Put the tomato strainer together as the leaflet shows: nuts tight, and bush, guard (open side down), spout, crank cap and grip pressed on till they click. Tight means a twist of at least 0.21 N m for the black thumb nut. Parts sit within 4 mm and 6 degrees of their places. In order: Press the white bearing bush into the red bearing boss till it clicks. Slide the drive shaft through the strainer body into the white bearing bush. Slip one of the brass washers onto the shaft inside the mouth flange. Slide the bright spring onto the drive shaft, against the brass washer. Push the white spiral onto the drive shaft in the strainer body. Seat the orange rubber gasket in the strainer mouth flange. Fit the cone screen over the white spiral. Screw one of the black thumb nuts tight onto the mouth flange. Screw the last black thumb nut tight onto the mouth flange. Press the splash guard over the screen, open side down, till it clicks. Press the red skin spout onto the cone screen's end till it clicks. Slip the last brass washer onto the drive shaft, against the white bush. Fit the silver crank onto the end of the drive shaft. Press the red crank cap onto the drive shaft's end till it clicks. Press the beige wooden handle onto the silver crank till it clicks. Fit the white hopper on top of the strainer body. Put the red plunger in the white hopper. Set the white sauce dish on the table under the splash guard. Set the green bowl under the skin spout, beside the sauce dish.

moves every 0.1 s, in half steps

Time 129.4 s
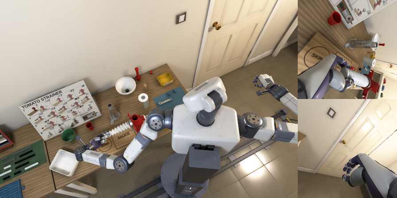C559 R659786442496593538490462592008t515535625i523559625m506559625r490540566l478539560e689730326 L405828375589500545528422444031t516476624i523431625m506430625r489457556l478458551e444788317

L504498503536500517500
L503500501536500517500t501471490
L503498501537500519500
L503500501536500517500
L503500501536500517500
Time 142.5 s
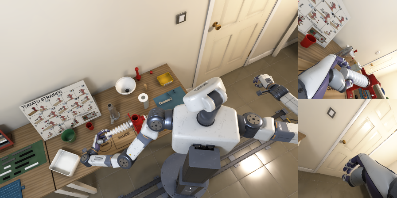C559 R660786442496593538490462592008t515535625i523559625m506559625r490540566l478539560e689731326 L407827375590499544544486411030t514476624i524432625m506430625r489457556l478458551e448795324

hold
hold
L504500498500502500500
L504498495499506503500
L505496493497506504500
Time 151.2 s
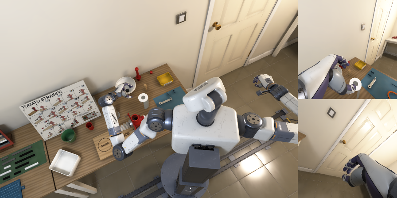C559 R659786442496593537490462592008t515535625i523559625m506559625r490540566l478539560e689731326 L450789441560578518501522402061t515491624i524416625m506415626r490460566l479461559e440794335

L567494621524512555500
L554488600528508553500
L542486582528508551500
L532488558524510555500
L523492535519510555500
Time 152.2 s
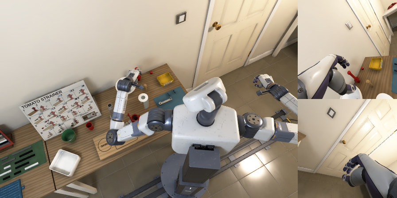C559 R659786442496593538490462592008t515535625i523559625m506559625r490540566l478539560e689731326 L461787464511593536471537412061t515491624i524416625m506415626r490460566l479461559e430788354

hold
B501497496
B506491483
B512482464
B517473448
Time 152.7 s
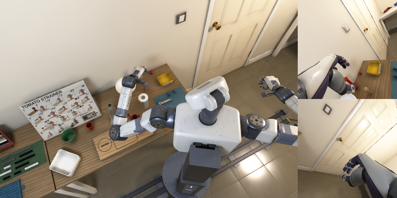C559 R671785436499593538497462592008t515535625i523559625m506559625r490540566l478539560e692731320 L474787472514593535466538414061t515491624i524416625m506415626r490460566l479461559e435788362

B522468439
B525468437
B524472442
B519479454
B512487471
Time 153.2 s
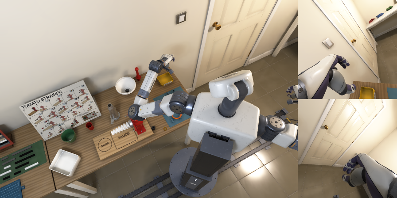C559 R707787420506593537515462591008t515535625i523559625m506559625r490540566l478539560e703731300 L522787494520593531449537422061t515491624i524416625m506415626r490460566l479461559e460788395

hold
hold
hold
hold
hold
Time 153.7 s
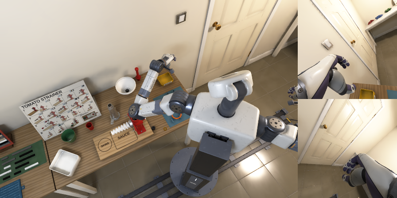C559 R707786418507593537516462591008t515535625i523559625m506559625r490540566l478539560e704731298 L522787494521593531448537423061t515491624i524416625m506415626r490460566l479461559e463788397

hold
hold
hold
hold
hold
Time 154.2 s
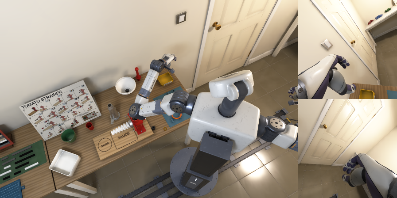C559 R707786418506593537516462591008t515535625i523559625m506559625r490540566l478539560e704731298 L522787494521593531448537423061t515491624i524416625m506415626r490460566l479461559e463788397

hold
L504494500495524507500
L509486495490548512500t500501500i500499500m500499500
L518464486492560511500
L531440473494562505500t500503500i500497500m500497500
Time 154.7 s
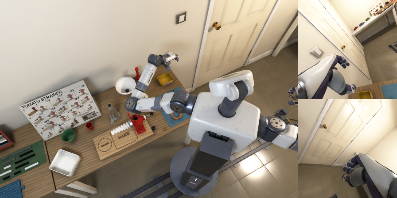C559 R707786418506593537516462591008t515535625i523559625m506559625r490540566l478539560e704731298 L525782491522595520425530441062t515492624i524415625m506414626r490460566l479461559e458779404

L546414458498558501500i500497500
L558396447500554496500t500504500i500496500m500496500
L568390436503548494500
L574392430503546494500t500504500i500496500m500496500
L578404428504544495500
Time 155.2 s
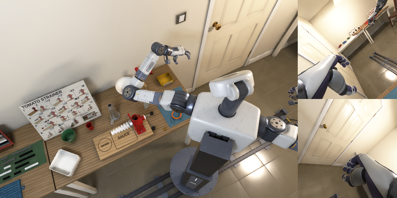C559 R707786418506593537516462591008t515535625i523559625m506559625r490540566l478539560e704731298 L541758477531594510408533478073t515497624i524409625m506409626r490460566l479461559e455764418

L580416429504540498500t500503500i500497500m500497500
L580438432506534503500e517450559
L580454432506530508500t500503500i500497500m500497500e535474568
L587480428510528515500e560498582
L596504421511526521500t500503500i500497500m500497500e584508594
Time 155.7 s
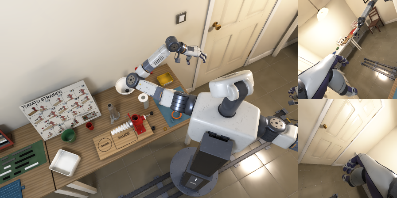C559 R707786418506593537516462591008t515535625i523559625m506559625r490540566l478539560e704731298 L560746459526596509404525506081t515501624i524405625m507405626r490460566l479461559e462754434

L601536416514524531500e602512598
L601562416515520537500t500503500i500497500m500497500e622512597
L594584425517518541500
L587600428516518544500t500503500i500497500m500497500
L574614435516520544500
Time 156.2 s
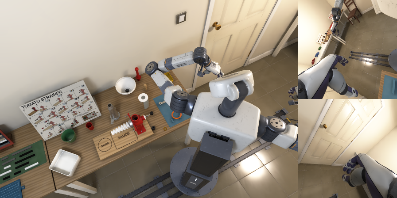C559 R708786418506593537516462591008t515535625i523559625m506559625r490540566l478539560e704731298 L582765441495598519403490524090t515506624i524401625m507401626r490460566l479461559e491757456

L563624438513522543500t500503500i500497500m500497500
L549634443509524543500
L536640448502528544500t500503500i499498500m500497500
L514640452495534543500
L490638458487540540500t500502499i500498499m500496499
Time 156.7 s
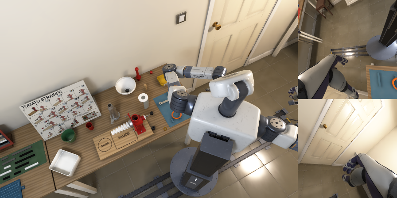C559 R708786418506593537516462591008t515535625i523559625m506559625r490540566l478539560e704731298 L590798428465590527422456545096t515510624i523397625m507397626r490460566l479461559e517768459

L458628467477548534500m500497500
L433620476469552532500t500502499i500497499m500497500
L412608487463554528500
L401598495459552526500
L394586503456552523500
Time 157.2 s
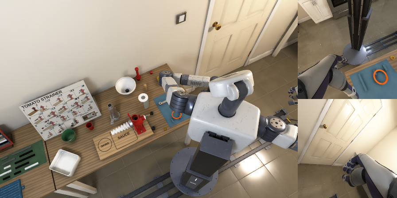C559 R707786418506593537516462591008t515535625i523559625m506559625r490540566l478539560e704731298 L570825424453586521463459584096t515512623i524394624m507394625r490460566l479461559e510777453

L388576506456552523500
L386568507457552522500
L384564506455552521500e468492494
L390562509458550519500e480486501
L398560512464548518500e494482510
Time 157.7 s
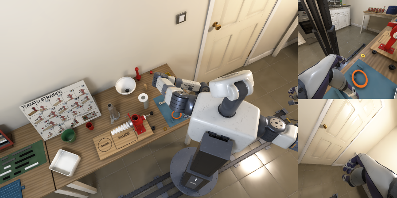C559 R707786418506593537516462591008t515535625i523559625m506559625r490540566l478539560e704731298 L542842425445582512509491599096t515512623i524394624m507394625r490460566l479461559e499776450

L421558512473538514500e504492507
L446554510482526509500
L475536504491512505500
hold
hold
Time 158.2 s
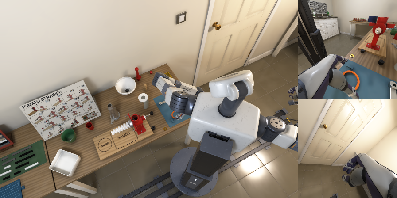C559 R707786418506593537516462591008t515535625i523559625m506559625r490540566l478539560e704731298 L532851427442580512525503597096t515512623i524394624m507394625r490460566l479461559e500776450

hold
hold
hold
L503500501
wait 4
Li498500500m499512501
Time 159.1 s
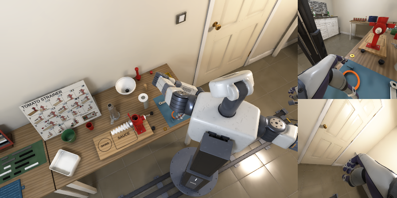C559 R707786418506593537516462591008t515535625i523559625m506559625r490540566l478539560e704731298 L533851427442580512524503597096t515512623i523394624m507394625r490460566l479461559e500776450

Li495500500m498544487
Li493500500m499558463
Li494500500m501544455
Lm501518467
Lm501504486
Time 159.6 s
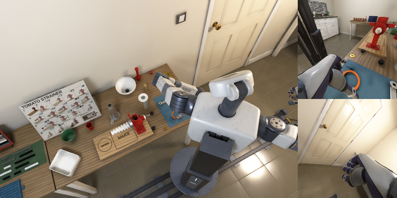C559 R707786418506593537516462591008t515535625i523559625m506559625r490540566l478539560e704731298 L533851427442580512524503597071t515511623i516394624m506456580r490460566l479461559e500776450

Lm500501494
Lt500501500m500500496
hold
hold
Lm500500499
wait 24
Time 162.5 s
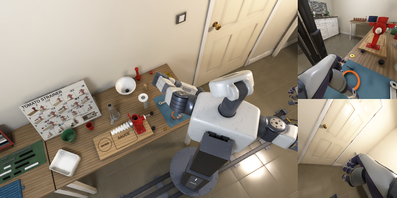C559 R707786418506593537516462591008t515535625i523559625m506559625r490540566l478539560e704731298 L533851427442580512524503597072t515512623i515394624m506457574r490460566l479461559e500776450

L502518499t500498501i500502501
L505536497498500501500t500496501i499504501
L503548494
L500546496i500502501
L496538497
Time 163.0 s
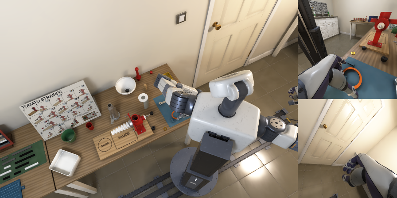C559 R708786418506593537516462591008t515535625i523559625m506559625r490540566l478539560e704731298 L533859426441580511524504597066t515509624i515398625m506457574r490460566l479461559e503780448

L495526498
L496514500
L498508501
hold
hold
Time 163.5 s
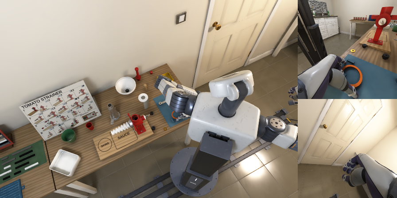C559 R707786418506593537516462591008t515535625i523559625m506559625r490540566l478539560e704731298 L533863426441580511524504597066t515508624i515398625m506457574r490460566l479461559e504782448

Lt500495500i500506500
Lt500487500i500512500
Lt500486500i500512500
Lt499487500i500512500
Lt499495500i500502500
